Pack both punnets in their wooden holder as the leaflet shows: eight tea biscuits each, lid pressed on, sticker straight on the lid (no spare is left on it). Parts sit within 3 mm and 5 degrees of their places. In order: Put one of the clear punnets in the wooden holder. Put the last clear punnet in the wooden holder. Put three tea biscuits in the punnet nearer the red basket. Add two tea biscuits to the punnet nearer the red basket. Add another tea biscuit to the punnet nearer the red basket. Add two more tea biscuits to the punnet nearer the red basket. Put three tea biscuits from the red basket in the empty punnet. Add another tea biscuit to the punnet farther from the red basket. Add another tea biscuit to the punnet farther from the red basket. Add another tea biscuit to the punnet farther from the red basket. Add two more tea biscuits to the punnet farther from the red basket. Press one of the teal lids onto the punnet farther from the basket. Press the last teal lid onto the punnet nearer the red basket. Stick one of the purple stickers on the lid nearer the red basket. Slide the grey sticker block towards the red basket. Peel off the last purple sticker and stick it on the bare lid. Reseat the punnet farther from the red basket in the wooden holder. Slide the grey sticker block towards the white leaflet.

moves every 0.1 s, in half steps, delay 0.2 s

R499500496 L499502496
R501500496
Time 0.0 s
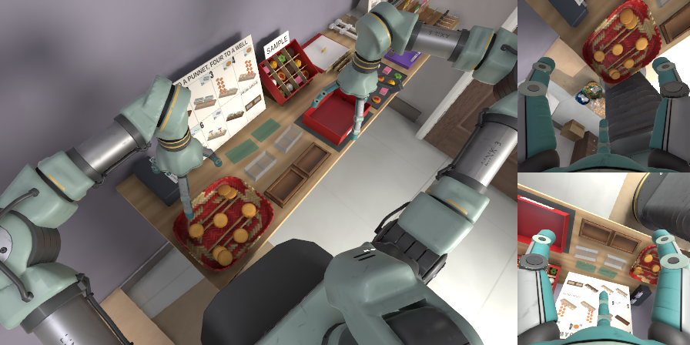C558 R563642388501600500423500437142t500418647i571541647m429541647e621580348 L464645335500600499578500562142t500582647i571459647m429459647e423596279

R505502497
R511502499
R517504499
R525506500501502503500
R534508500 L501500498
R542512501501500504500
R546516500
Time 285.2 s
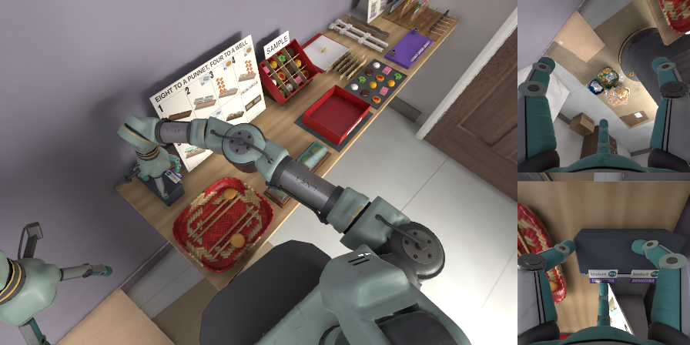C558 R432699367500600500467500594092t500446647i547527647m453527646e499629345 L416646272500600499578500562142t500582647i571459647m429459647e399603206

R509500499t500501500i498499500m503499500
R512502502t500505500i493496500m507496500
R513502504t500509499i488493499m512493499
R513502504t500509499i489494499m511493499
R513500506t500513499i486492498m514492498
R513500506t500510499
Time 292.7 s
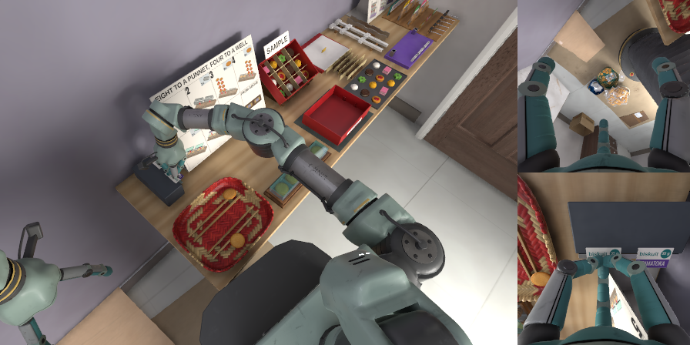C558 R440700375494600493467505594000t500492645i505503645m492504647e510629356 L416646272500600499578500562142t500582647i571459647m429459647e399603206

R503490497
R503490497
hold
hold
hold
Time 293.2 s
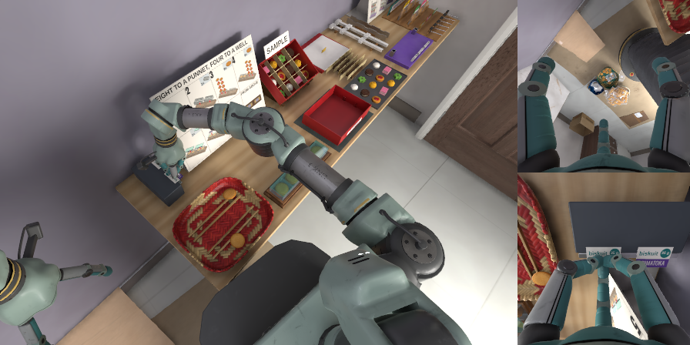C558 R439699375494600493467505594000t500492645i505502645m492504647e510628356 L416646272500600499578500562142t500582647i571459647m429459647e399603206

R504498499t500511494i486493490m517491488
R506500500t500516491i480489485m523487482
R506504500t500516490i479489484m524487481
R506504500499500502500t500516490
R508502501494500506500
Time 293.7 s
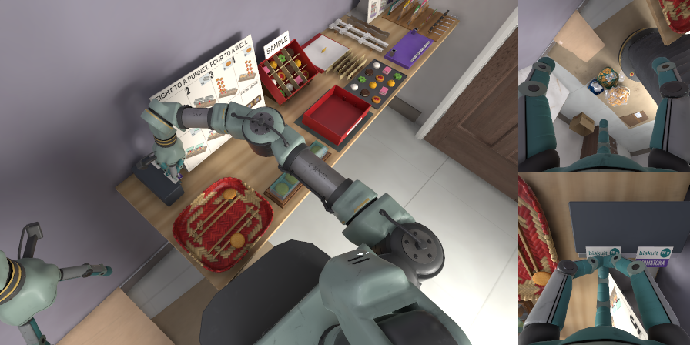C558 R440700375494600493467505594000t500493645i505502645m493503647e510628356 L416646272500600499578500562142t500582647i571459647m429459647e399603206

R508500502485500514500
R508498502479500519500i479488484
R510498503477500520500
R510498503476500522500
R510500503476500522500
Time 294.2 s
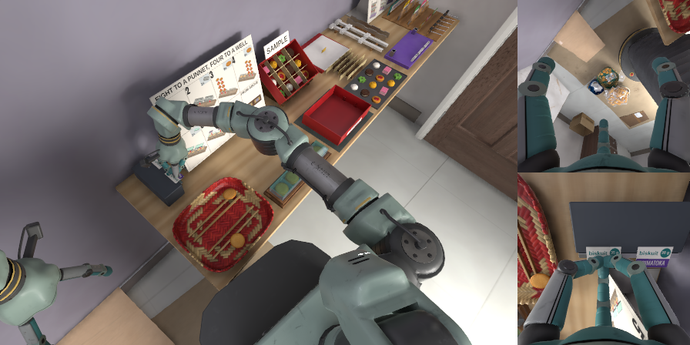C558 R440700375489599487467508594000t500493645i505502645m493503647e513630359 L416646272500600499578500562142t500582647i571459647m429459647e399603206

R510498503476500522500
R508498502477500520500
R508498502482500515500
R508496502
hold
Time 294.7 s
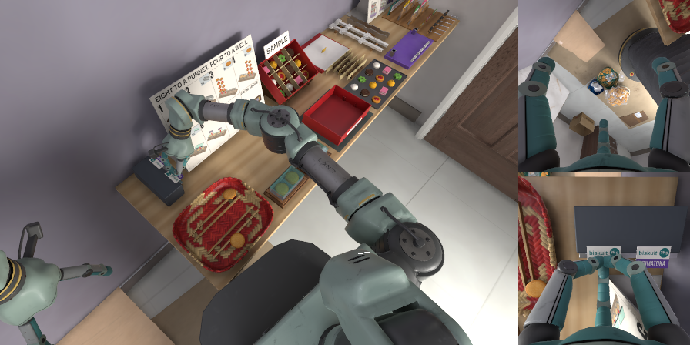C558 R441700376475593472465519592000t500493645i505503645m493504647e519634363 L416646272500600499578500562142t500582647i571459647m429459647e399603206

R508494502
hold
R508494502
hold
hold
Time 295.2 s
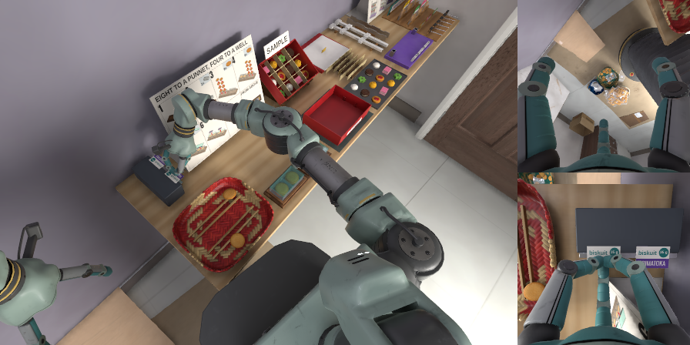C558 R441700376472590467464521591000t500493645i505502645m493504647e521636364 L415646272500600499578500562142t500582647i571459647m429459647e399603205

hold
R508496501497500503500
R510498503494500504500
R511500504491500508500
R511500504488500511500
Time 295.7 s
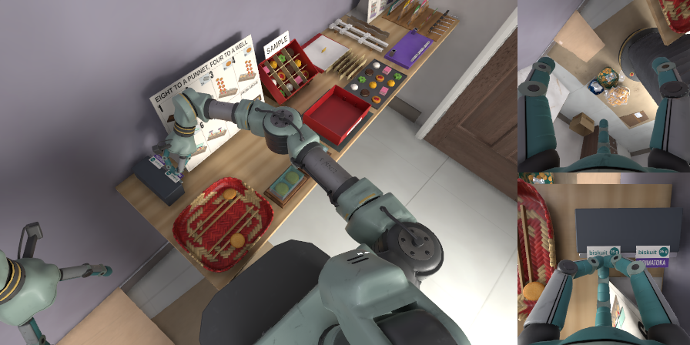C558 R441700377471590466463522590000t500493645i505502645m493504647e521636364 L415646272500600499578500562142t500582647i571459647m429459647e399603206

R513500504488502511500
R513500506491502510500
R513500506494500506500
hold
R513498504497500501500
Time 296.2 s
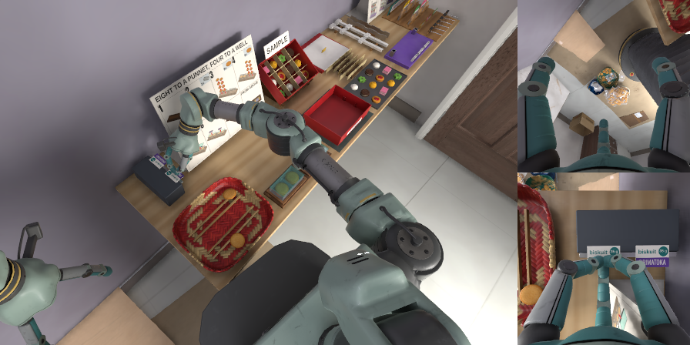C558 R441701377465585460462526589000t500493645i505502645m493504647e523639365 L415646272500600499578500562142t500582647i571459647m429459647e399603206

hold
hold
hold
hold
R510498501
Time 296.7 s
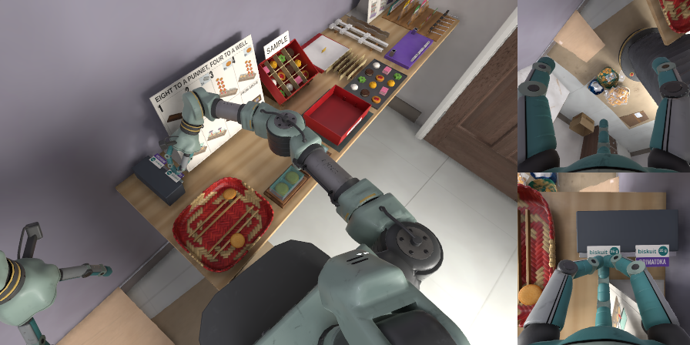C558 R442701378465584459462527588000t500493645i505502645m493504647e523640365 L415646272500600499578500562142t500582647i571459647m429459647e399603206

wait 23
L506504506502498501500
R509500499 L508508515503494499500t500496500i496502500m504502500
R507500498 L511516533504488495500t500495500
L513524552506480494500t500495500i496502500m504502500
L515536576509472490500t500496500i496502500m504502500
R507500498 L518544594512466487500t500497500i496502500m504502500
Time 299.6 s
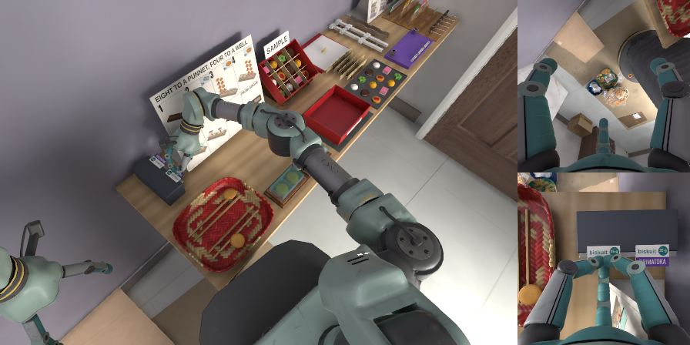C558 R442701378465584459462527589000t500493645i505502645m493504647e523640365 L416647275502600501576498565140t500578647i567461647m433461647e398605209

L520552607513462485500t500497500i496502500m504502500
L522556614514458483500t500497500i497502500m503502500
L523558619516456484500t500497500i497502500m503502500
L522560621516454484500t500497500i497502500m503502500
L522560621516454484500t500497500i497502500m503502500
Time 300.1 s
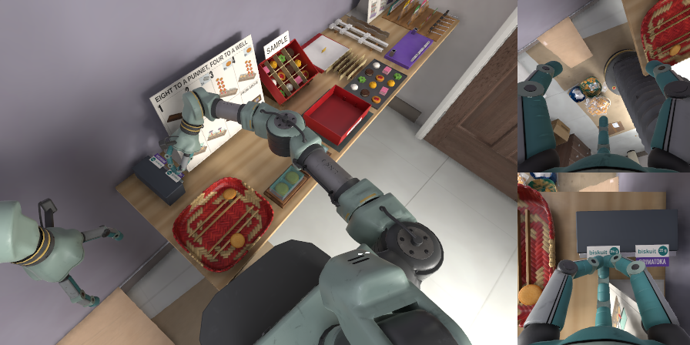C558 R442701378465584459462527589000t500493645i505502645m493504646e523640365 L419656295510599509557487581127t500572647i562464647m438464647e396612224

L522560621516456484500t500497500i497502500m503502500
L523560619516456484500t500497500i497502500m504502500
L523560619516456484500t500497500i496502500m504502500
L525560619516454482500t500497500i496502500m504502500
L523560619516454484500t500497500i496502500m504502500
